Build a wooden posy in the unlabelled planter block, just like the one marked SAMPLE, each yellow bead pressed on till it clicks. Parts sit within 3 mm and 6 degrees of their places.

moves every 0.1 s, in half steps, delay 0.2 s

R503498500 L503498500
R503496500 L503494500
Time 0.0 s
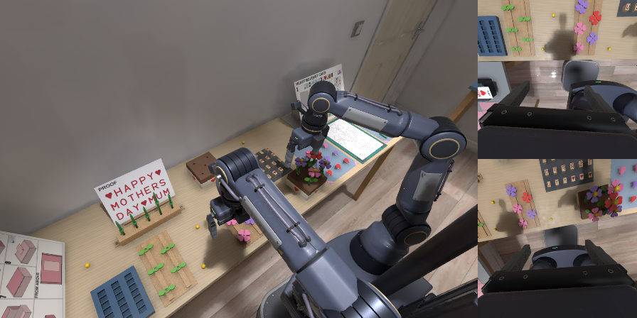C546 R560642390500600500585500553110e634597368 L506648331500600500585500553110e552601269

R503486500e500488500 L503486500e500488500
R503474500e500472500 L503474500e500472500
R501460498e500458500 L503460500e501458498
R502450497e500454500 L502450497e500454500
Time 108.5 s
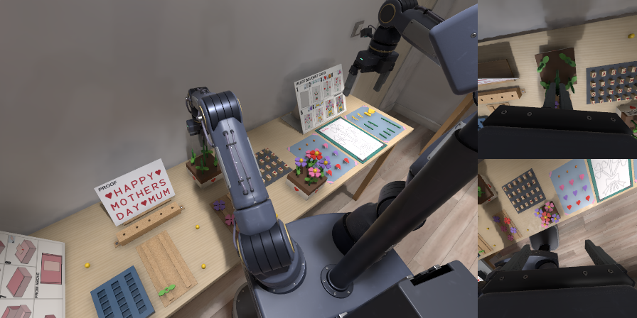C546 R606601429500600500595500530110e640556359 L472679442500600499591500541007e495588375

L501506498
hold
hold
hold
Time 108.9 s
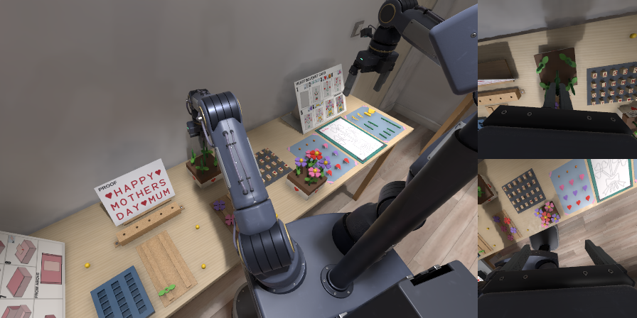C546 R606601429500600500595500530110e640556359 L472682442500600500591500541007e495589375

L500498497500500500540
L500498497500500500540
L500498497500500500540
L501498498500500500540
L501498498500500500540
L501498498502500501532
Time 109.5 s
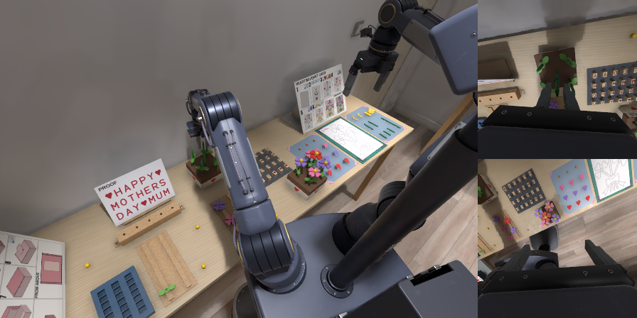C546 R606601429500600500595500530110e640556359 L472682442500600499591500541023e495589375

hold
hold
L500486497
L500464497
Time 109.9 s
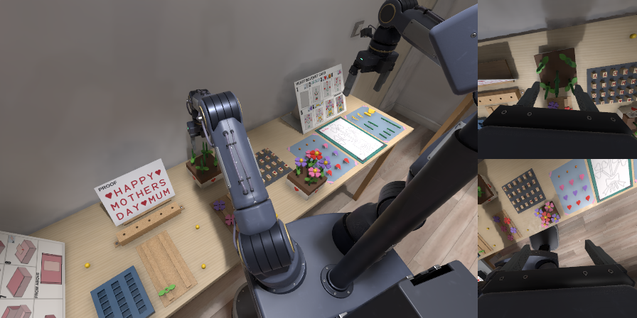C546 R606601429500600500595500530110e640556359 L472681442500600500591500541070e495588375

L498456480
L494466449500498500500
L488492417498496499500
L486512398
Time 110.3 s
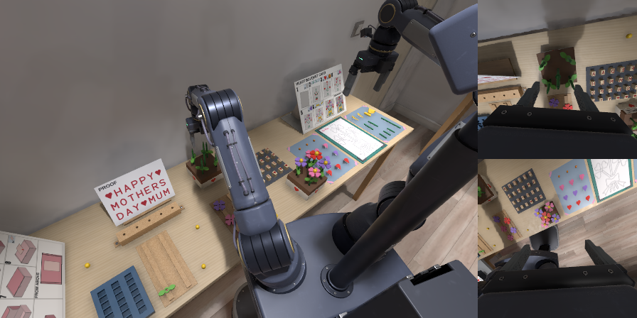C546 R607601429500600500595500530110e640556359 L471675440499600500591500541070e495585373

L483526388500496500500
L485530389
L485530389500498500500
L485532389498498499500
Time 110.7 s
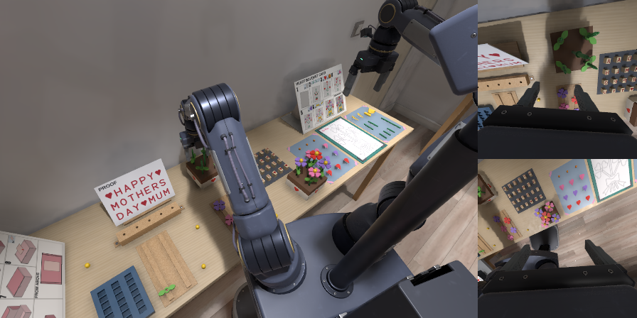C546 R606601428500600500595500530110e640556359 L469678422500600500590500543070e493576361

L483530388500496500500
L485530389
L486532388499496502500
L485532392
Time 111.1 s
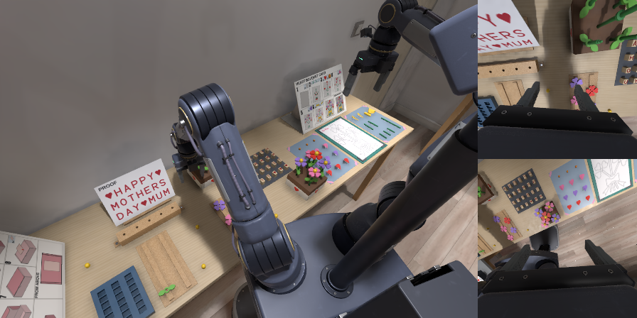C546 R606601429500600500595500530110e639556359 L465685397500600500589500545070e490570350

L485532389498496499500
L485530389
L485530389500498500500
L485530392499498502500
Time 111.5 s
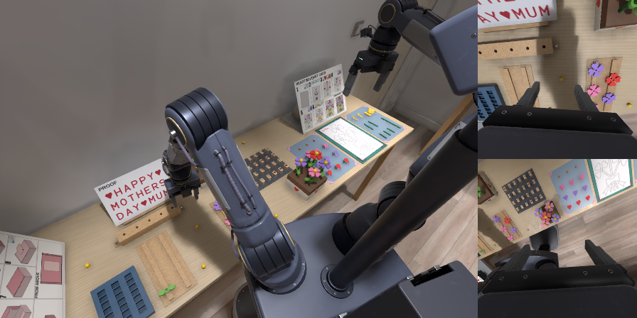C546 R606601429500600500595500530110e639556359 L462691378500600500589500546070e486567341

L485530392500496500500
L486532391500496500500
L484532387500496500500
L485532389
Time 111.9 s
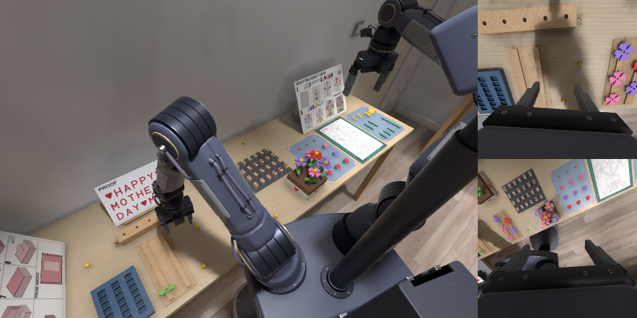C546 R606601428500600500595500530110e639556359 L458698356500600500588500548070e481567333

L485532389500498500500
L486532391500496500500
L487534393
L486536403499498502500
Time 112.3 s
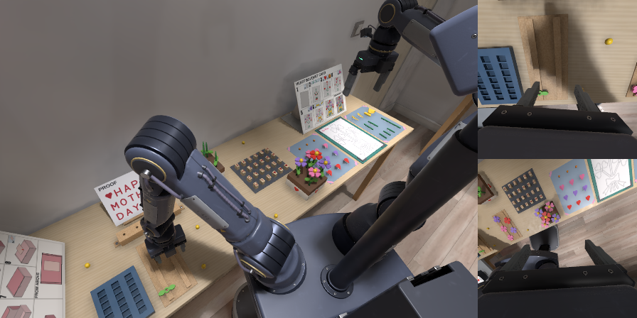C546 R606601428500600500595500530110e639556359 L454705330500600500587500550070e474570323

L489538423499498502500
L494536452
L498528480500498500500
L501516496
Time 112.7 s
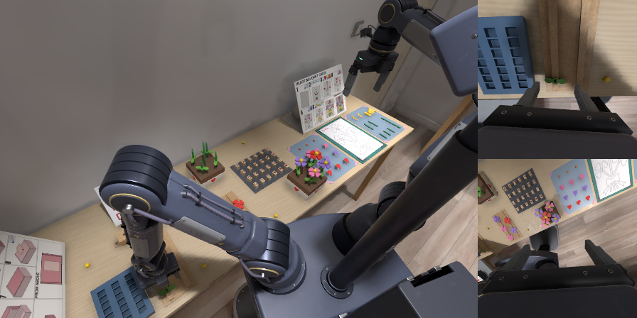C546 R606601428500600500595500530110e639556359 L452713313500600500586500552070e466576312

L501506498
hold
hold
hold
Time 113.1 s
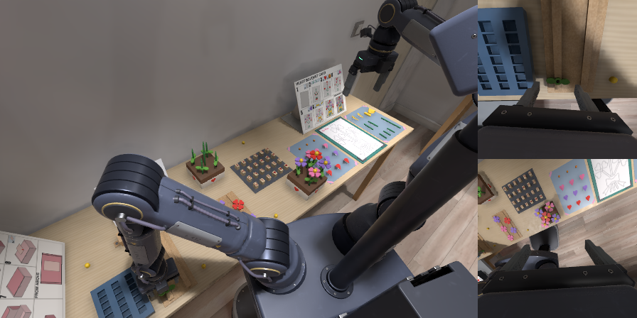C546 R606601428500600500595500530110e639556359 L451716312500600500585500552070e462580310

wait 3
L503512500500498500500
L506524499
L506534499
L503534500
L501530498
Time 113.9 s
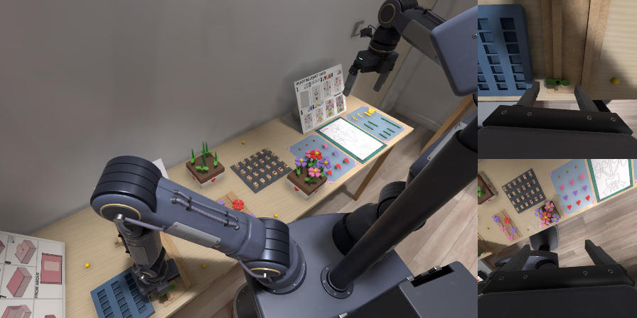C546 R606601428500600500595500530110e639556359 L452719312500600500585500553070e460582311

L501524498
L501514498
L503506500
hold
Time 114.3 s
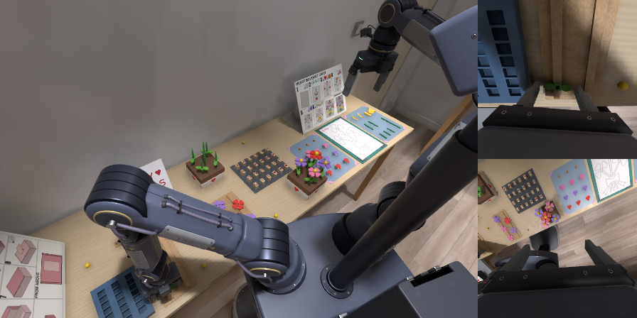C546 R606601428500600500595500530110e639556359 L452725312500600500585500553070e456588311

hold
hold
L501500498500500500484
hold
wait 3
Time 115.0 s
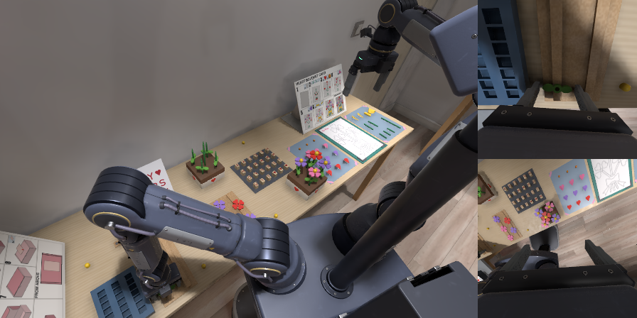C546 R606601428500600500595500530110e639556359 L452726312500600500585500553070e455590311

hold
L502488504
L503470512500498500500
L507454536
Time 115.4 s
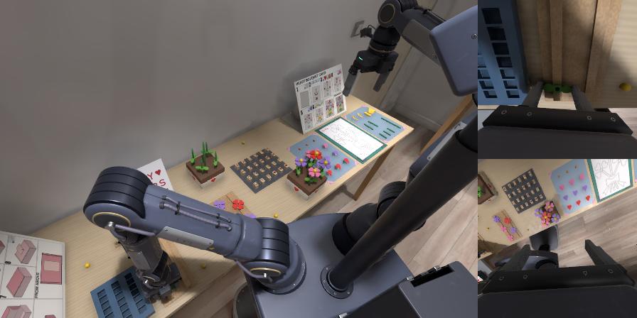C546 R606601428500600500595500530110e639556359 L452726312500600500585500553058e455590311

L513448568500498500500
L514448592500498500500
L516450601
L516450603500498500500
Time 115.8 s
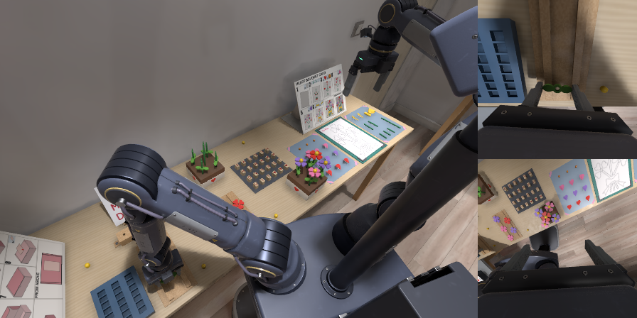C546 R606601428500600500595500530110e639556359 L454717321500600500584500554058e461582318

L517452602500498500500
L517452602
L517452602500498500500
L516452603500496500500
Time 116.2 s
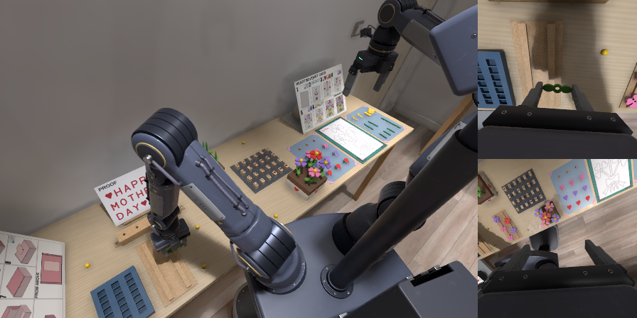C546 R606601429500600500595500530110e639556359 L456709340500600499583501555058e473574333

L516452603
L517452605503498500500
L516452603503498500500
L516452603
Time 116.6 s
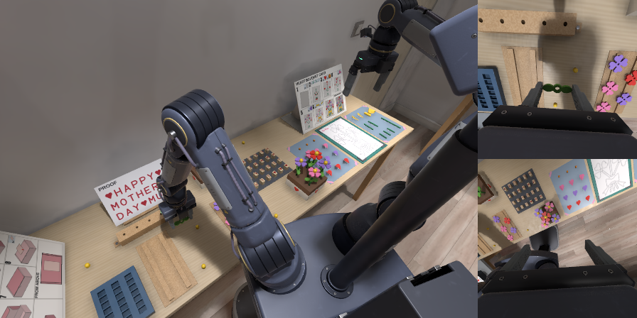C546 R606601429500600500595500530110e639556359 L460698364500600499582501557058e484569342

L516452603500498500500
L517452602500496500500e536502538
L516452603
L517452602
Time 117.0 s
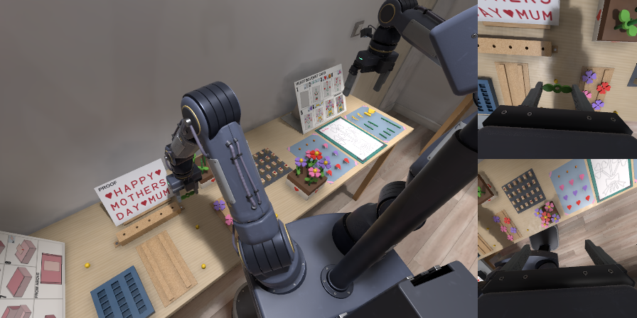C546 R606601429500600500595500530110e639556359 L463688385500600500581500559058e492567347

L516452601500498500500
L516452601500496500500
L516452603
L516452603503498500500
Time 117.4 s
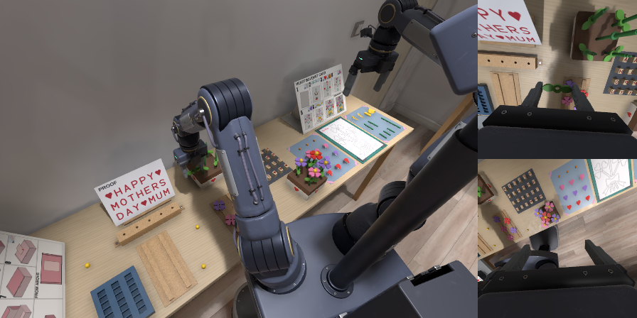C546 R606601429500600500595500530110e639556359 L466678406500600499580501560058e498569355

L514454602
L516458601500498500500
L516464593500498500500
L512480575
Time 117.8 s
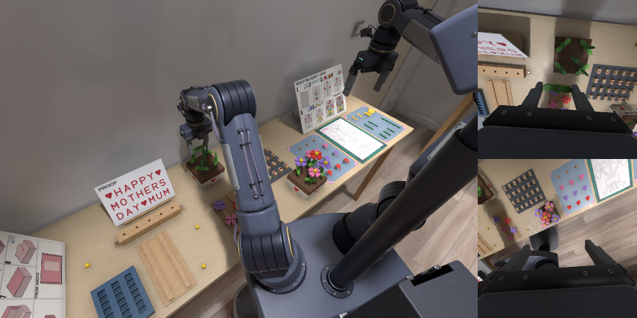C546 R606601429500600500595500530110e640556359 L470669428500600500579500561058e502574364

L505504542503498500500
L502514517
L499512504500498500500
L500504500
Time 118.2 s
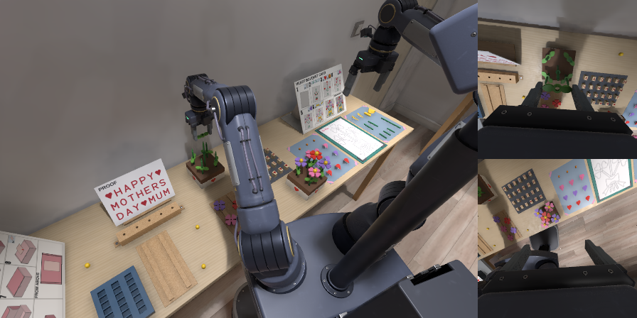C546 R607601429500600500595500530110e640556359 L472667441500600500578500563058e503582373

hold
hold
hold
hold
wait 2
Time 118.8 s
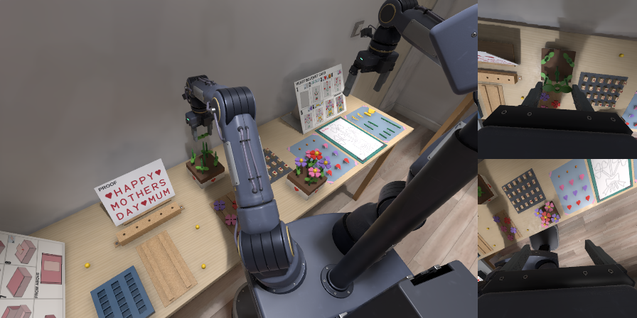C546 R607601429500600500595500530110e640556359 L472668442500600500578500563058e503583374

L500498497
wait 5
L501516496
L501530496
L501536496
L501530498
L500528497
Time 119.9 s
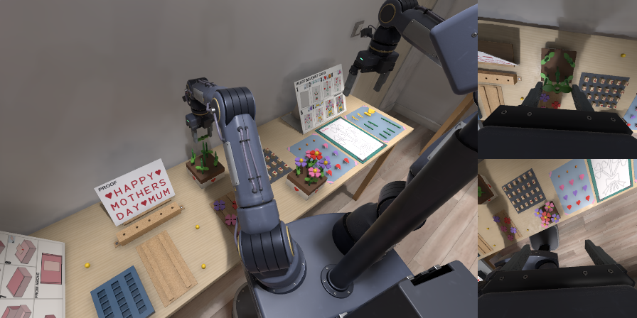C546 R607601429500600500595500530110e640556359 L472671441500600499578500563058e503584375

L500528497
L500536497
L501546498
L501550498
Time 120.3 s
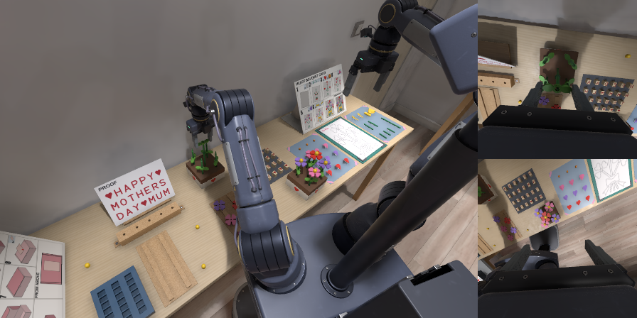C546 R607601429500600500595500530110e640556359 L472677441500600500578500563058e502586376

L501546498
L500534497
L500522497
hold
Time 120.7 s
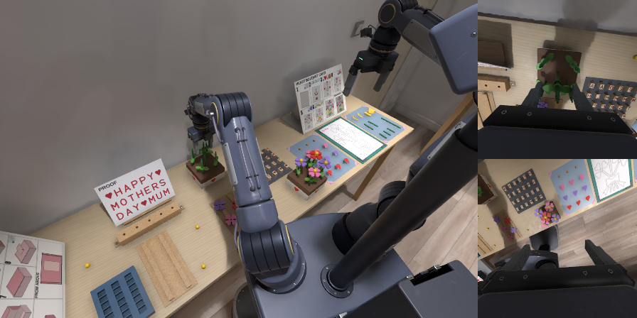C546 R606601429500600500595500530110e640556359 L472687441500600499578500563058e501591379

L501502498
hold
hold
L501498498502500501514
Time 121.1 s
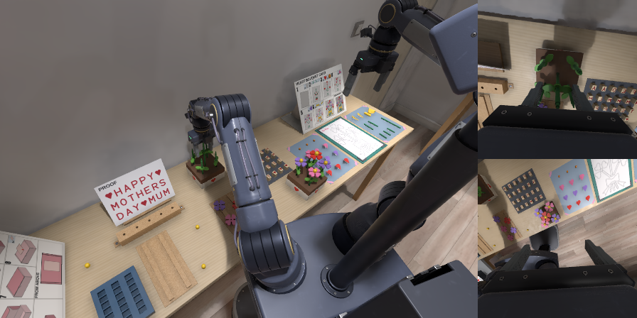C546 R606601429500600500595500530110e640556359 L472690441500600500578500563058e501592380

L501498498502500501512
L500498497500500500500
L500498497
hold
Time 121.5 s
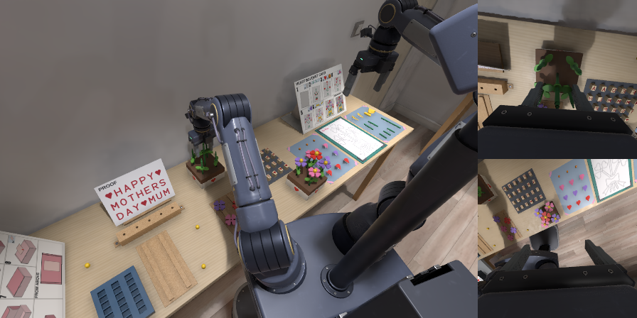C546 R607601429500600500595500530110e640556359 L472690441500600500578500563058e501592380

hold
L501486498
L500466497
L500438497
